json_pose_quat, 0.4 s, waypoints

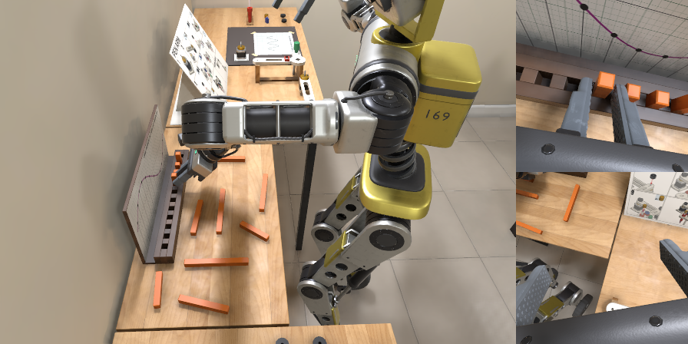R 335 -279 377, 41 41 -82, 71 -70 1, 110. L 521 149 53, 67 24 -71, 33 -94 0, 21. Base. Camera 101 781 769, 21 -69 -69, -96 -29 0
{"right": {"position": [0.335, -0.279, 0.377], "rotation": [0.114, -0.880, -0.368, -0.279], "gripper": 0.110}, "left": {"position": [0.521, 0.149, 0.053], "rotation": [0.065, -0.911, -0.156, -0.377], "gripper": 0.021}, "base": [0.000, 0.000, 0.000]}

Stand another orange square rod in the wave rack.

{"left": {"position": [0.493, 0.142, 0.078], "rotation": [0.063, -0.919, -0.147, -0.361], "gripper": 0.034}}
